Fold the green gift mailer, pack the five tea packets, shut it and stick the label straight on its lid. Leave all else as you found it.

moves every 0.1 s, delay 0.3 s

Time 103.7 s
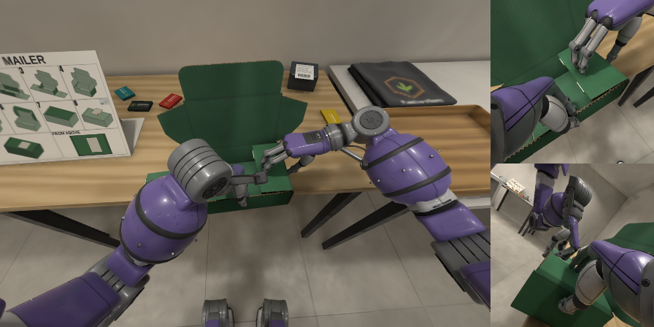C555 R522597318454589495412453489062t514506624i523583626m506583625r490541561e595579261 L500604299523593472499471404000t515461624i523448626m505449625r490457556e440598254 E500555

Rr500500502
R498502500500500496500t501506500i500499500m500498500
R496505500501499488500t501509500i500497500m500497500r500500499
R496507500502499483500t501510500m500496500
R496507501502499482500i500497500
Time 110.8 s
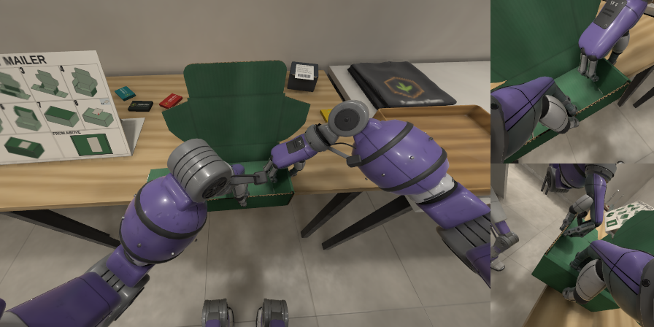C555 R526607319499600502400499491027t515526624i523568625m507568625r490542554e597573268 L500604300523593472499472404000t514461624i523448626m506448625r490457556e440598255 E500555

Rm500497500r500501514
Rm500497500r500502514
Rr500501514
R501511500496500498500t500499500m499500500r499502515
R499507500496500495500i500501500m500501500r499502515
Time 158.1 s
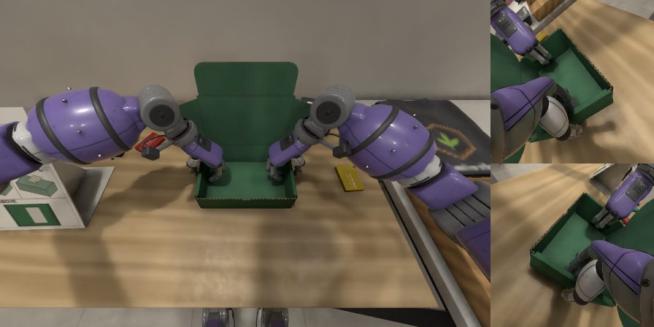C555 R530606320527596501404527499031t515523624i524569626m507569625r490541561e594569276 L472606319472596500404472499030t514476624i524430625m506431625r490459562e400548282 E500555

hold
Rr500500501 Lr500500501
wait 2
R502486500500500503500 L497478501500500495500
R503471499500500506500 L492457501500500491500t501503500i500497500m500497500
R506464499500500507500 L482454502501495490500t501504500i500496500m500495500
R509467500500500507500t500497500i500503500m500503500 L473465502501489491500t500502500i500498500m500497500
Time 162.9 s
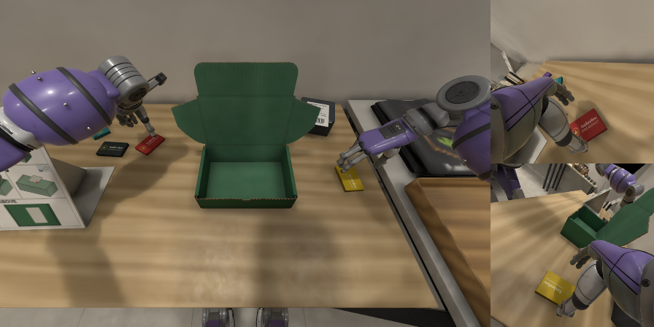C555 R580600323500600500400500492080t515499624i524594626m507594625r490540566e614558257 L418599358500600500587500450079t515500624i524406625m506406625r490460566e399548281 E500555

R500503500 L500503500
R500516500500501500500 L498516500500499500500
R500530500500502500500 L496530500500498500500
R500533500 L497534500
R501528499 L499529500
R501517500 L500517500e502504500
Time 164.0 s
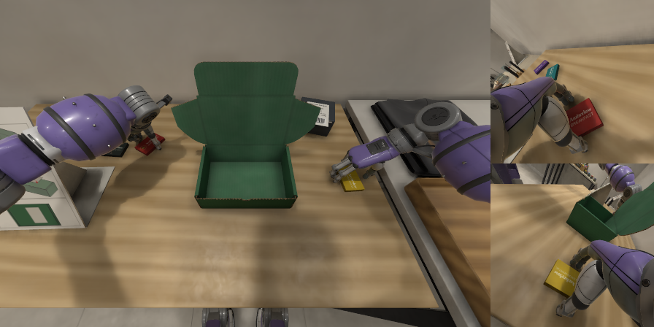C555 R580615323500600500400500494080t515499624i524594626m507594625r490540566e612563256 L416615357500600500589500455079t515500624i524406625m506406625r490460566e402554280 E500555

Rt500512500i500490499m500488500 Lt500488500i500512500m500512500
Rt500512500i500490500m500488500 Lt500488500i500511500m500512500
Rt500511500i500489500m500488500 Lt500488500i500511500m500512500
Rt500501500i500499500m499500500 Lt500499500i500501500m500503500
Rt500508499i499496499m500497499r500500499 Lt501492500i500504500m500503500r500500499
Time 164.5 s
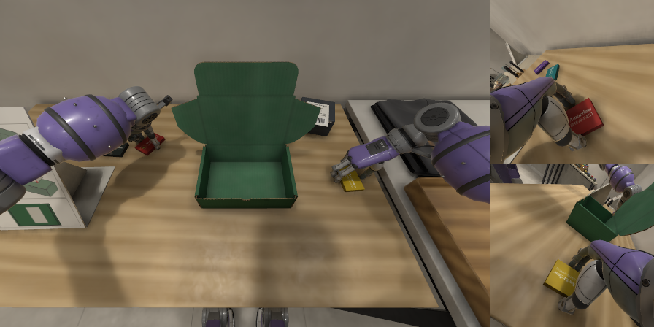C555 R580615323499600500400499494063t515508624i524586625m507585625r490540566e612563256 L416615357500600501589501455063t515493624i524415626m507414625r490460566e402554281 E500555

Rt501516498i499494499m499493498r500500497 Lt501484498i499507499m499506499r500500497
Rt501522497i499490499m500490498 Lt502477497i499510499m499509498
Rt501520497r500500497 Lt501479497r500500497
Rt501522497i499488499m500488498r500500497 Lt501478496i499512498m500512497r500500497
Rr500500497 Li499513498
R500500500r500500497 L499500500m500512498r500500497
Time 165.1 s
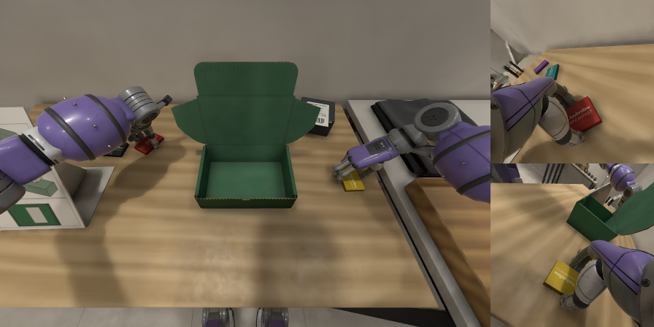C555 R580615323500600500400500494051t515514624i523580625m506580625r490540563e612563256 L416615357500600501589500455051t515486624i524421625m506420625r490459564e402554281 E500555

R500494500r500500497 L499494500t501478496r500500497
R500484501 L500485500
R500467501t502523496r500501498 L500468499r500499497
R500457501e508482503 L500457499
R500468501 L500466500
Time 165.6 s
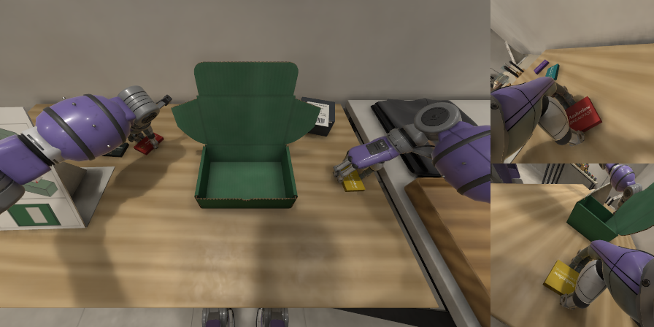C555 R580614323500600500400500494050t515514624i523579625m506579625r490540559e612563256 L416614357500600500589500455050t515486624i524422625m506421625r490459560e401554280 E500555

R501488500r499501499 Lr500499499
L500499500
hold
R498499500r500501499 L501497498500501500500
R487494499 L509483487500507500500
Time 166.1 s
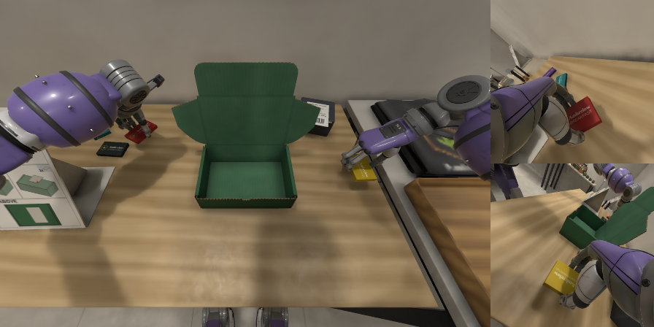C555 R580600323500600500400500494050t515514624i523579625m506579625r490541557e615557257 L416600357500600500589500455050t515486624i524422625m506421625r490458557e399549281 E500555

R475488498 L517467476500514500500
R467484496500501500500 L522457468500519500500e478480483
R466484495 L523458467499519500500
R465486495 L524465466499520500500
R465487496500501500500 L523473466499520500500
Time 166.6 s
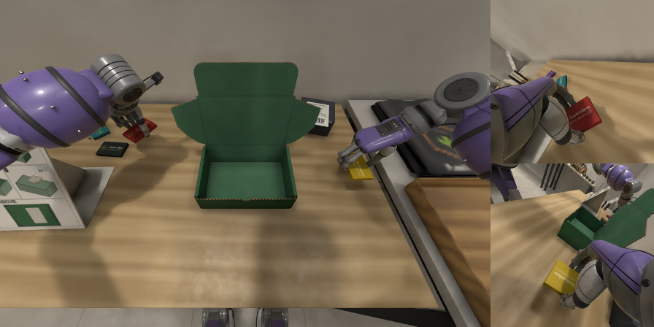C555 R575598323500600500400500494050t515514624i523579625m506579625r490543556e614557257 L420593352500600501584500446050t515486624i524422625m506421625r490458556e395546277 E500555

R464491497 L522482467499520499500
R463494498 L522488468499520499500
R464499499500501501500 L523493470499520500500
R464500500 L524494471499520500500
R463501500 L525496473499521499500
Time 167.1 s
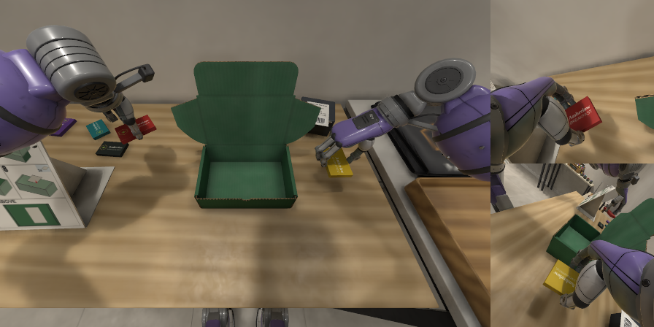C555 R555590321500600500400500496050t515514624i523579625m506579625r490543556e610560263 L432576333500600501558501419050t515486624i524422625m506421625r490458556e386538267 E500555

R463501500500501500500 L527499477499520499500e497496495
R462501499 L535506484499516500500e506504511
R462502499 L545513492500513500500e518513527
R463503500500501501500 L552520497500510499500e528521536
R464502500 L554522499500508499500e535524538
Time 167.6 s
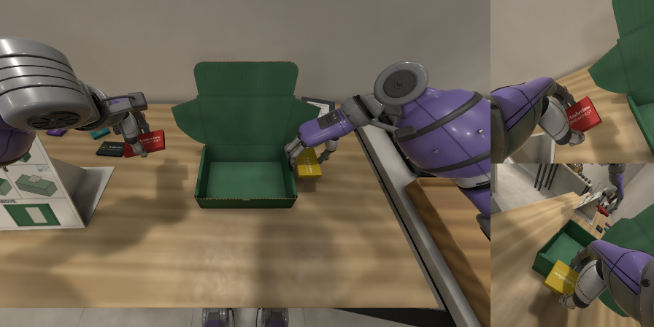C555 R538590320500600500400500497050t515514624i523579625m506579625r490543556e604565269 L444574321500600500529500404050t515486624i524422625m506421625r490458556e384537263 E500555

R464501500 L554523501500508500500e539524536
R465500500501501500500 L554523504500508500500e541523533
R478500500 L553524505500508500500e542521528
R491500499 L550524503500508499500e540520522
L531515501500505499500e524512511
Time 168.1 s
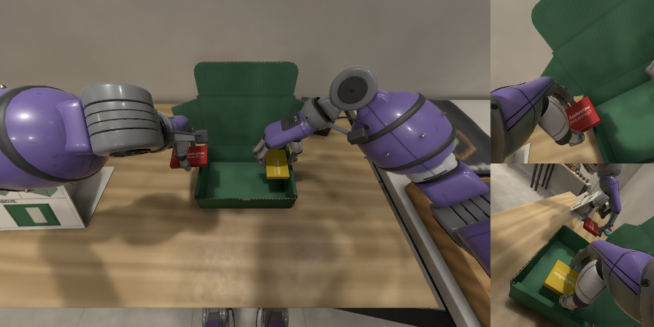C555 R519591320500600500400500498050t515514624i523579625m506579625r490543556e593569277 L470584319500600500511500401050t515486624i524422625m506421625r490458556e398547280 E500555

L511506500
hold
L499500500
R501504500 L500503500
R500521501 L500519500
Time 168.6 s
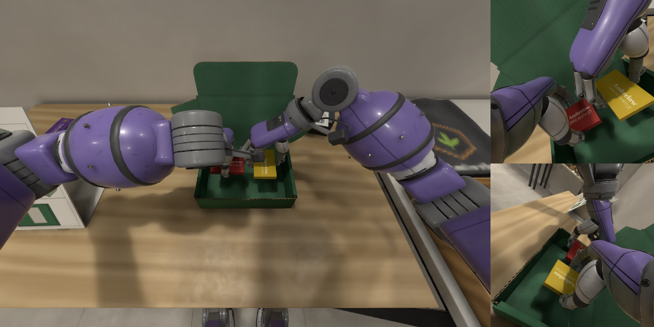C555 R513591320500600500400500499050t515514624i523579625m506579625r490543556e589570279 L489592320500600500500500400050t515486624i524422625m506421625r490458556e413554290 E500555

R499540501 L499537500
R499549501 L498546499e499518489
R500543500 L499542499e500515490
R500530499 L500530500e501511493
R500518499t500517497i500492499m499492498 L500519500t500483498i499508499m500509498r500499500
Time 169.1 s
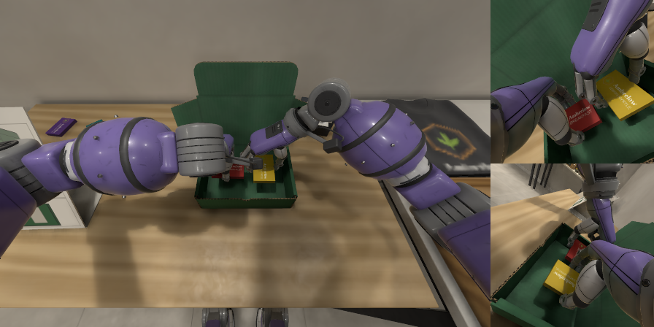C555 R513600320500600500400500499050t515514624i523579625m506579625r490543556e589573276 L489600320500600499501499400050t515486624i524422625m506421625r490458556e413558287 E500555

R500507499t500506500i500497500m500497500 L500507500t500494500i500503500m500503500r500499500
Rt500499500i500501500m500501500 Lt500501500i500499500m500499500r500501500
R500500500t500499500m500501500 Lt500501500i500498500m500498500r500501500
Rt500499500i500502500m500502500 Lt500501500i500498500m500498500
Rt500498500i500502500m500502500 Lt500501500i500497500m500497500
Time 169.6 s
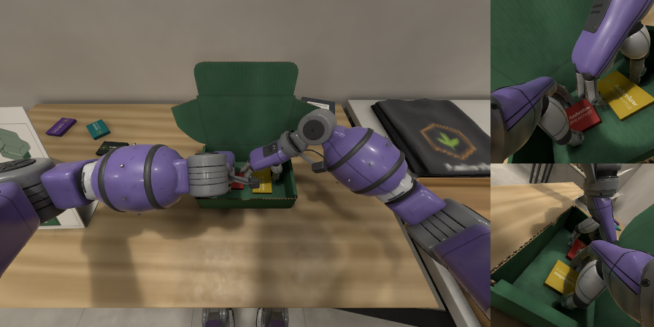C555 R513614320500600500400500499051t515513624i523579625m506579625r490543556e588577272 L489614320501600500500500400051t514487624i524422625m506421625r490457556e413563284 E500555

Rt500495500i500506500m500506500r500499502 Lt500504500i500494500m500494500r500500501
Rt500493500i500508500m500508500r500499505 Lt501508500i500490500m500490500r500501505
Rt500495500i500506500m500506500r500499505 Lt501506500i500490500m500489500r500502506
Rr500499506 Lt501503500i500495500m500491501r500502506
Rr500499505 Li500500499r500501505
